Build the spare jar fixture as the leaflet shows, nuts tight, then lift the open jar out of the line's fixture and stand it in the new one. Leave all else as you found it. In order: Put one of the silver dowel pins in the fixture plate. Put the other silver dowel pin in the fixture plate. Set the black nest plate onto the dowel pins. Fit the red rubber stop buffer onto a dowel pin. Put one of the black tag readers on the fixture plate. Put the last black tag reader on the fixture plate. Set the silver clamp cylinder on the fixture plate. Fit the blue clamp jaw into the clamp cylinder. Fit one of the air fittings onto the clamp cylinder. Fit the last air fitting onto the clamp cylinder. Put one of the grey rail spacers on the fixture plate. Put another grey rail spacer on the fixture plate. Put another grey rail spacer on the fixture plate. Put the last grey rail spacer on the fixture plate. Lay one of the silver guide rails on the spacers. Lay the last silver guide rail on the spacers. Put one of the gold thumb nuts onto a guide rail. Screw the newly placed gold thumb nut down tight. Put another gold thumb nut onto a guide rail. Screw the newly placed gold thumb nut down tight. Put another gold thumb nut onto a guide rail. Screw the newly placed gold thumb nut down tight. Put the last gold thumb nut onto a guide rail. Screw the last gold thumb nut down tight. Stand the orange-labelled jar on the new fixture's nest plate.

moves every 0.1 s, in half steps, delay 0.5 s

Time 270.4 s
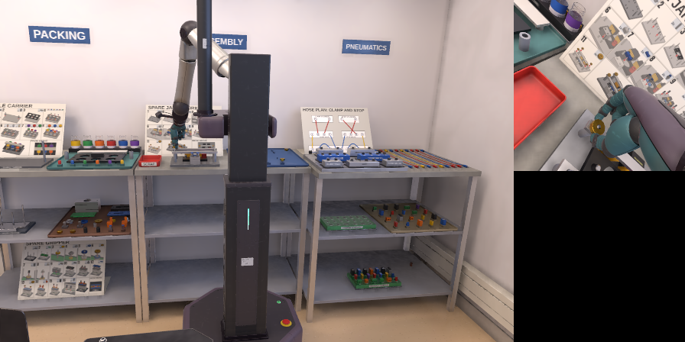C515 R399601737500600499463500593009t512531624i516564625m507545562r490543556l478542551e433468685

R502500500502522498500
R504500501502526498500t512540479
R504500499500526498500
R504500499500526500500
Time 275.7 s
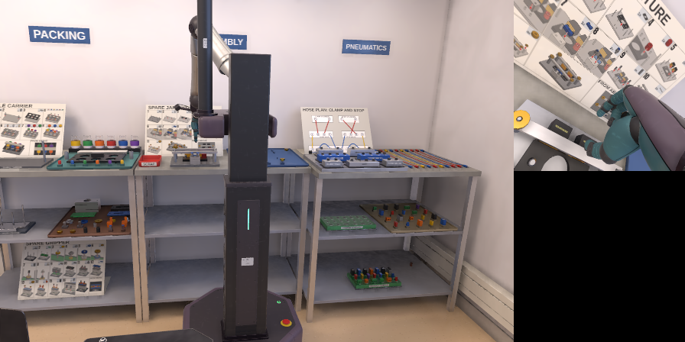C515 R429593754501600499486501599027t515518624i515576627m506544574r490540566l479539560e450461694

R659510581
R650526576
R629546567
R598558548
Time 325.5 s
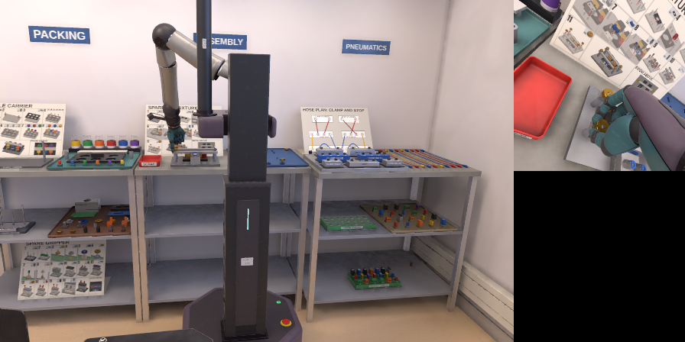C515 R401602719499600499495501600000t517537623i521559624m507545563r490543556l478542551e410480638

R529494509503526496500t502529486
R532494503501528496500t498519490i503473486
R531494499501528496500t498516491i504475486
R529496498501528496500t498517491
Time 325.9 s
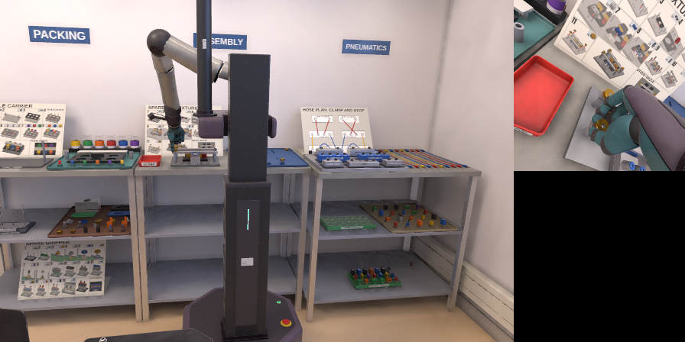C515 R400602719499600499495501600000t517538623i521559624m507545563r490543556l478542551e411478642

R527500498498528498500i504473485
R523502494498528498500t496517491
R522502491498528498500t496517490
R520502491498526498500
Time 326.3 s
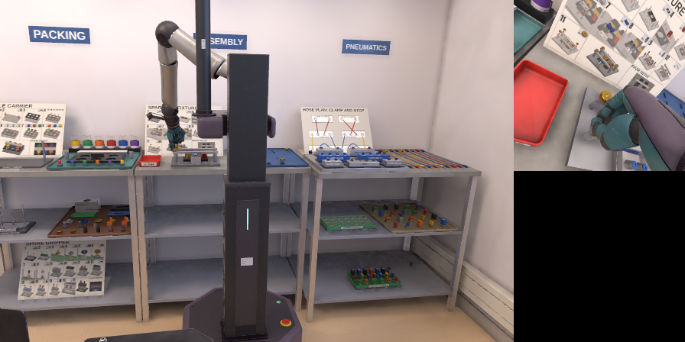C515 R400601720499600500507500600000t522551618i518554623m507545563r490543556l478542551e417471654

R520502489498526498500
R520502489498526498500
R520502489499526496500t495517490
R520502489499520496500
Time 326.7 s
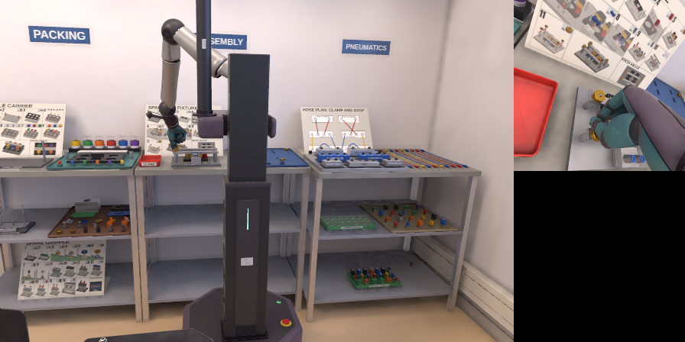C515 R401601722499600500521500598000t524552619i518553623m507545563r490543556l478542551e419469660

Ri505474485
hold
Ri505474485
Rt489485507i499508503m500500501r500500501l500500501
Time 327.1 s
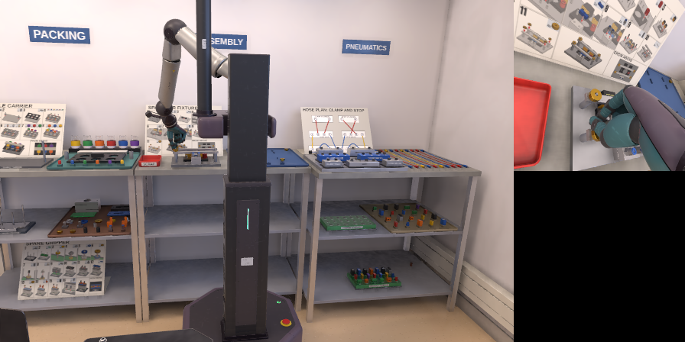C515 R401601722498600500534500594000t526552618i518553623m507545563r490543556l478542551e420470664

R503498496500500500500t489489506i498509503m499499511r500497510l501497509
Rt490488505i498507503
Rt491493502i499498500m500500507r500499506l501499505
Rt492495501i500495499m500500499r500501499l500501499
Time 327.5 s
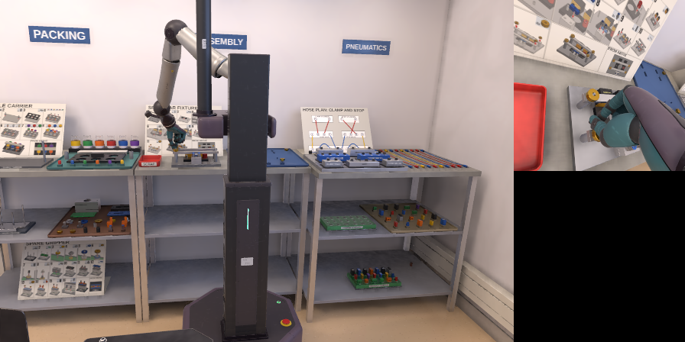C515 R402601721499600500540500592000t526553618i517552623m507545563r490543556l478542551e420470665

Rm500500497r500500497
R505500495r500500498
R505498495t493488503i499504500m500499500r500499500l501499500
R505494495t494477503i499512500m500500502r500500502l500500501
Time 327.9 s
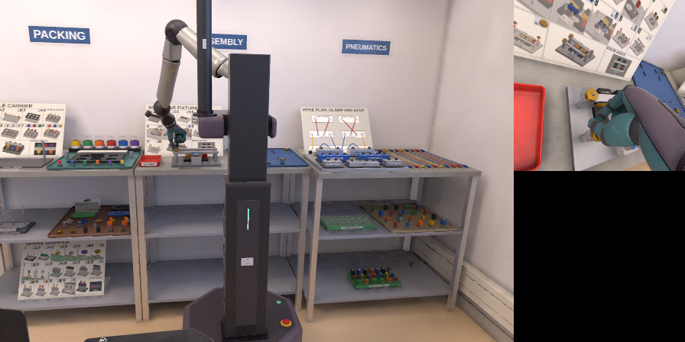C515 R402600722499600501540500591000t523548622i515560626m506543573r490540565l479539559e420470665

R505494495t494472503i499517501l500500502
R505494493t493472502m500500502r500500502l500500502
Rt494481500i499507500m500500502r500500502
Rt498495500
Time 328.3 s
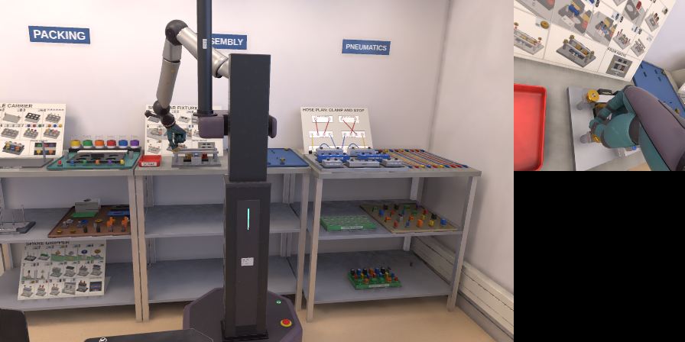C515 R401600722499600501540500591000t522547621i516558626m506543571r490540563l479540557e420470665

Rt500501500
Rt501504500
hold
hold
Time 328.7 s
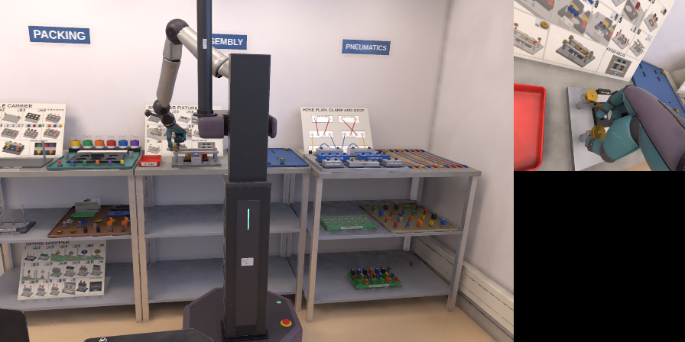C515 R402599721499600501540500592026t515517624i515575626m506543573r490540565l479539559e421469665

R511504492500464500500i500496500
R517508482500430500500t501507499i501489498m500500499r500500499e476504423
R520508479500422498500t500502500i500494499m499500500r499500500
R515504480498438498500t501512498i501488497m500500498r500500498l500500499e466522406
R510500487498456498500t499500501i499505501m500500501r500500501l500500501e482514449
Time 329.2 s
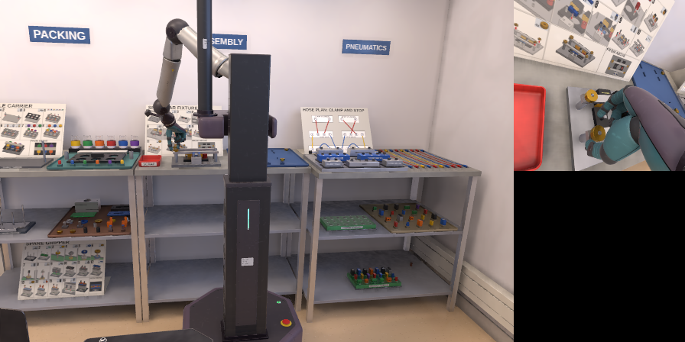C515 R402599721499600500540500592025t515519624i514575626m506543574r490540566l479539559e421469665

R509500493498464498500t500498501r500500501e504496503
R507500497498468498500i499507501r500500501e523480548
R505500497498468500500i500502500
R500498500500468502500
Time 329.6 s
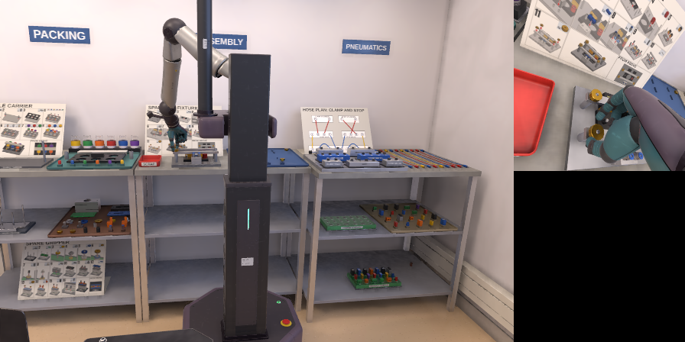C515 R403601720499600501510499600018t515523624i515567625m506543573r490540566l479539559e417471653

R500498500500464502500
R500498500500450502500
R500498500500432502500
R500496500500428502500t500506500i500495500
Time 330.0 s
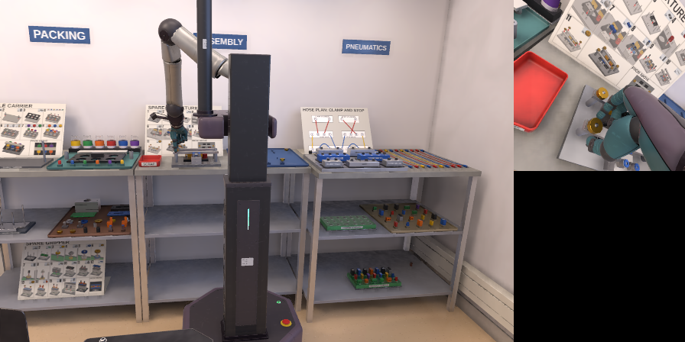C515 R404601719501600500490500599020t515523624i514572626m506543574r490540566l478539560e419469657

R500498498499446504500
Ri500494500
R501500496t500504500i500494500
Rt500504500i500499500
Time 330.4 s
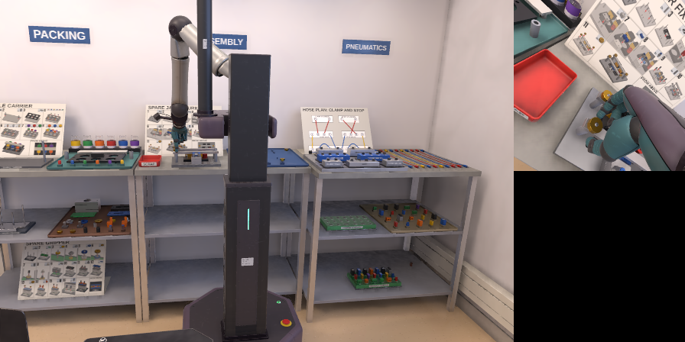C515 R404601719501600500468501595020t515522624i515572626m506543574r490540566l478539560e428465673

R502500498t500504500
Rt500502499i501493499
Rt501512496i503482495m500500498r500500498l501500498
Rt502522492i505472490m500500497r500500497
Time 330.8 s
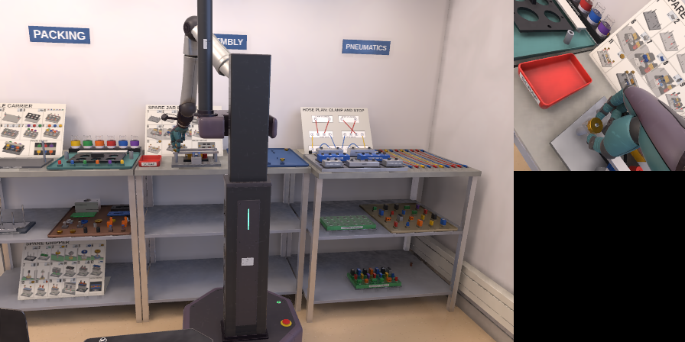C515 R404601719500600500443500582012t515528624i515568626m506543574r490540566l478539560e436464684

Rt502527489i505470487m500500497r500500497l501500497
Rm500500497r500500497
Rt503526490i503471488m500500497r500500497l501500497
Rm500500497r500500497
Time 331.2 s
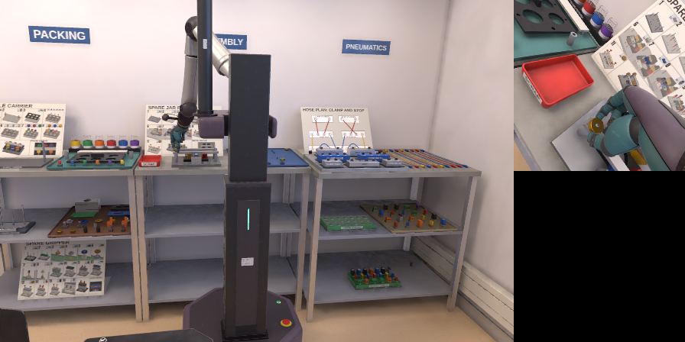C515 R404601719500600499443500582010t515530624i515567626m506543574r490540566l478539560e437464684

Rm500500497r500500497l500500498
Rt504527489m500500497r500501497l500500498
R505500497500504500500
R503500496500516500500m500500497r500501498l500501498
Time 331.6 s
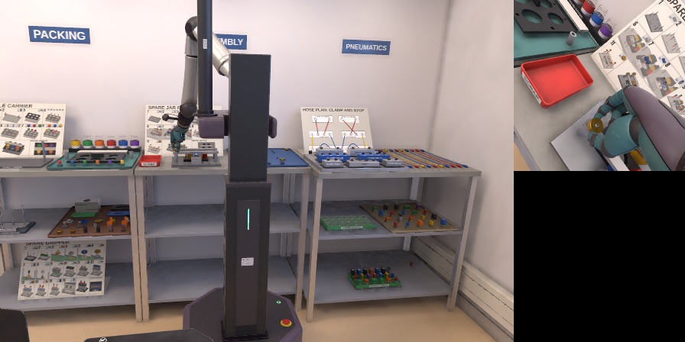C515 R404601719500600500443500582008t515531624i517565626m506543570r490540562l479539556e437464684

R503500496500526500500
R503498496500534500500
R505498497500534500500t506526490m500501498r499501499l500501499
R504498499500528498500
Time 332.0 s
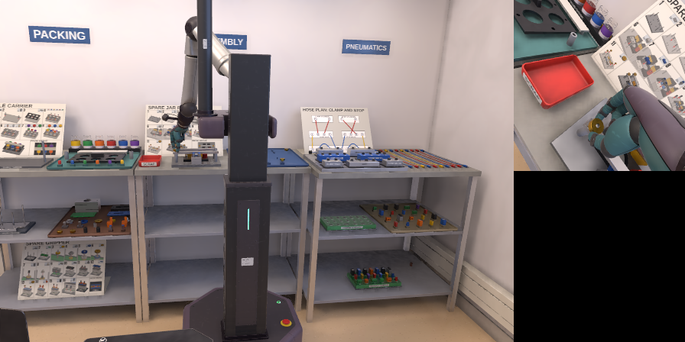C515 R404601719500600500443500582008t515531624i515565626m507543566r490540559l479539553e436464684

R504500499500522498500
R503500496500518500500m500501500r500501499l500501499
R501500496500516500500
R501500496500514500500
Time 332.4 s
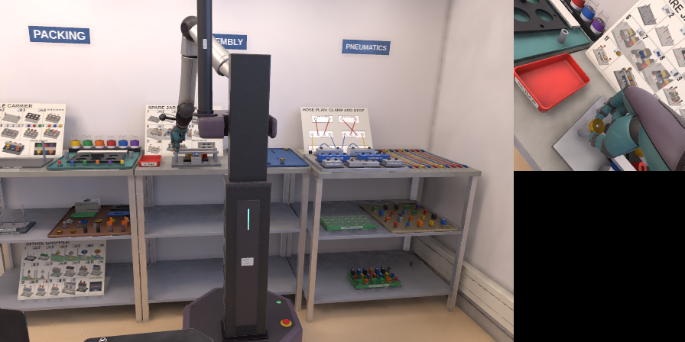C515 R404601719499600500456500590008t512531624i515565626m507544564r490541557l479541552e431464678

R501500496500516500500
R503500496500522500500t508526489r500501500
R503500496500530500500
R503500496500536498500
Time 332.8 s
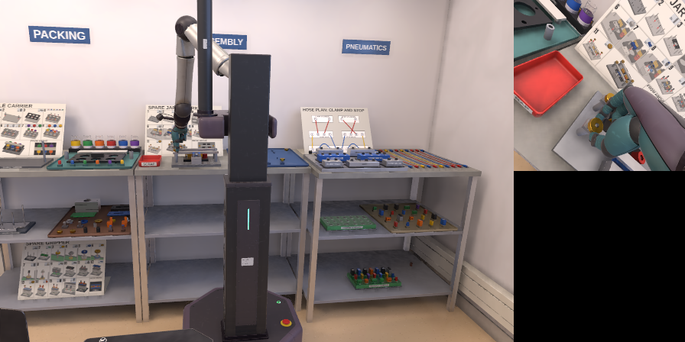C515 R404601719500600500466500594008t513531624i515565626m507545562r490542556l478542551e428465673

R501498496500538500500
R499498496502538500500t509525490e446540392
R490496496502536502500
R490496496502536502500
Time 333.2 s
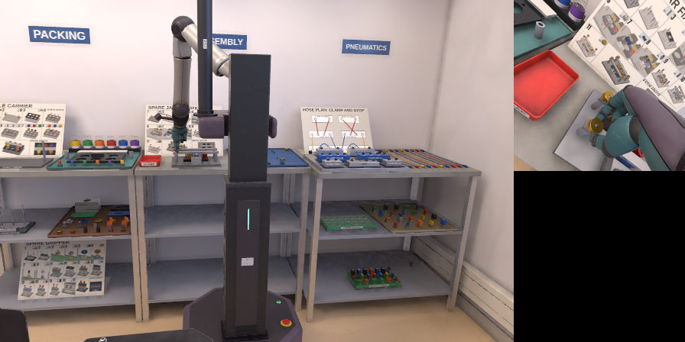C515 R404602719500600500476500597008t512532623i515565626m507545563r490543556l478542551e424466667

R490498496500536502500
R492498497500538502500t511524491i505474489
R492498497498538502500
R492496497498538502500
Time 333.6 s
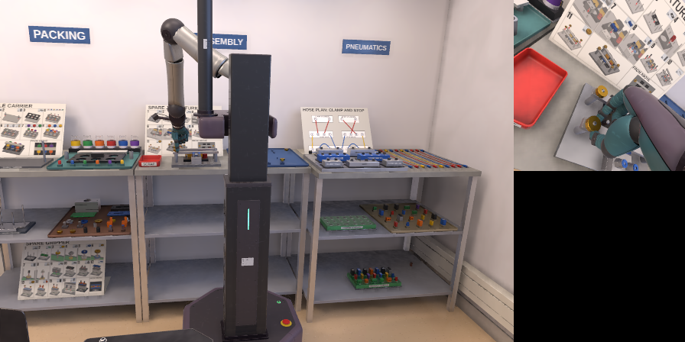C515 R405602719501600500497500600006t513533623i515563625m507545563r490543556l478542551e416471652

R490496496498538502500t514524490
R490496496500538502500
R490496496500540502500e504504525
R490498496500540502500t516524490
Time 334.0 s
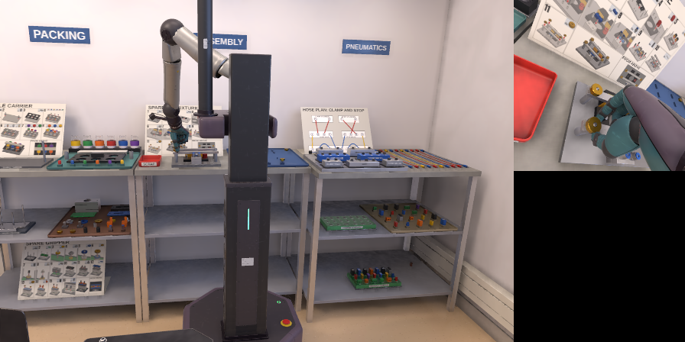C515 R405602719500600501516499599005t510533623i515562625m507545563r490543556l478542551e418470657

R502498498500490500500t509522491i504474488
hold
hold
R494498497t509520493i501474489
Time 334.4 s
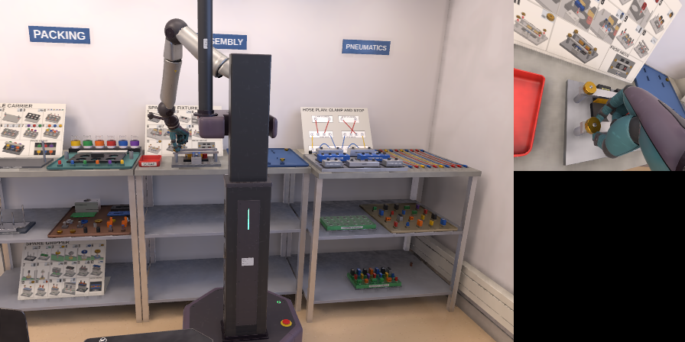C515 R405602719501600500536499593004t508534622i516562625m507545563r490543556l478542551e420470663

Rt509515495
R491496491t506504499i501480491m500500501l500499501
R494494489t505489504i500495497m500499505r500498504l501498502
R494492489t504473507i499512500m500497506r500497508l501499505
